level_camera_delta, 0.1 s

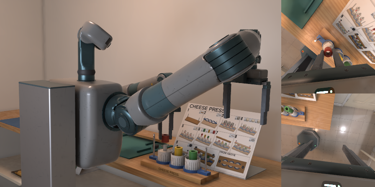R 351 262 1313, 0 100 0, 70 0 -72, 128. L 118 447 1780, 0 100 0, 99 0 12, 35. Base. Camera 592, 0 14 99, 100 -1 0

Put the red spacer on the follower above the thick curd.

R500500500500500500500 L501520499500500500490 B500500500
